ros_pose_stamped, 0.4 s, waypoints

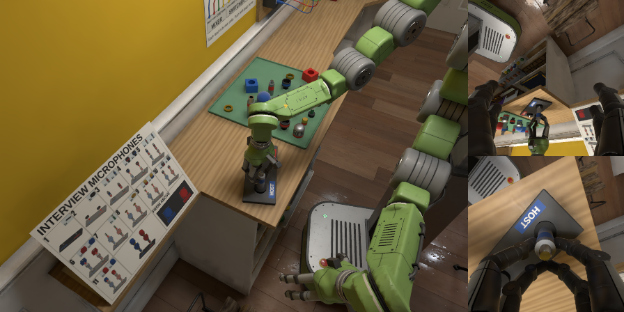R 487 158 77, 0 0 -100, 65 76 0, 18, tips 19 -17 146, 18 17 146, -18 6 146, -18 -3 146. L 304 503 181, 26 -43 -87, 85 52 0, 126, tips 18 74 147, 18 -74 147, -18 -74 147, -18 74 147. Base. Camera 435 830 946, 12 -64 -76, -98 -20 0
right_pose: {position: {x: 0.4871, y: 0.1580, z: 0.0770}, orientation: {x: 0.347, y: 0.938, z: 0.002, w: 0.001}}
right_gripper: {position: 0.0179}
right_thumb: {thumb_x: 0.0187, thumb_y: -0.0173, thumb_z: 0.1459}
right_index: {index_x: 0.0184, index_y: 0.0166, index_z: 0.1455}
right_middle: {middle_x: -0.0184, middle_y: 0.0063, middle_z: 0.1458}
right_ring: {ring_x: -0.0184, ring_y: -0.0033, ring_z: 0.1462}
left_pose: {position: {x: 0.3041, y: 0.5029, z: 0.1810}, orientation: {x: 0.471, y: 0.843, z: -0.126, w: 0.227}}
left_gripper: {position: 0.1261}
left_thumb: {thumb_x: 0.0184, thumb_y: 0.0740, thumb_z: 0.1466}
left_index: {index_x: 0.0184, index_y: -0.0741, index_z: 0.1465}
left_middle: {middle_x: -0.0184, middle_y: -0.0741, middle_z: 0.1465}
left_ring: {ring_x: -0.0184, ring_y: 0.0741, ring_z: 0.1465}
base: {forward: 0.0000, left: 0.0000, turn_left: 0.000}

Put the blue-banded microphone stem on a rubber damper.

right_pose: {position: {x: 0.4816, y: 0.1542, z: 0.0761}, orientation: {x: 0.493, y: 0.870, z: 0.001, w: 0.001}}
right_gripper: {position: 0.0030}
right_thumb: {thumb_x: 0.0181, thumb_y: 0.0039, thumb_z: 0.1368}
right_index: {index_x: 0.0164, index_y: -0.0144, index_z: 0.1285}
right_middle: {middle_x: -0.0184, middle_y: -0.0236, middle_z: 0.1269}
right_ring: {ring_x: -0.0184, ring_y: 0.0272, ring_z: 0.1259}
left_pose: {position: {x: 0.3038, y: 0.5028, z: 0.1812}, orientation: {x: 0.471, y: 0.843, z: -0.125, w: 0.227}}
base: {forward: 0.0001, left: 0.0001, turn_left: 0.000}
